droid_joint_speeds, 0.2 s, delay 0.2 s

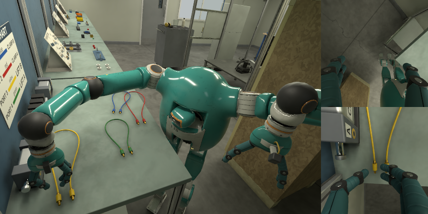R joints 98 50 -63 53 86 -96 -123, 640 -274 78, 1 0 -100, -84 55 0, 26, tips 0 -22 146, 12 21 146, -12 21 146. L joints 127 88 -80 113 -61 100 -35, 398 269 244, 0 0 -100, 0 -100 0, 126, tips 0 75 145, 12 -74 147, -12 -74 147. Torso joints 444. Base. Camera 832 130 629, -79 -31 -53, -43 89 12

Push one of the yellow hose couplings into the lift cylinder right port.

[-0.12, -0.11, -0.02, -0.09, -0.08, 0.11, 0.01, 0.79, 0.000, 0.000, 0.000, 0.000, 0.000, 0.000, 0.000, 0.000, 0.000, 0.00, 0.00, 0.00, -0.01, 0.00, 0.00, 0.00, 0.00, 0.000, 0.000, 0.000, 0.000, 0.000, 0.000, 0.000, 0.000, 0.000, 0.000, 0.000, 0.000, 0.00]
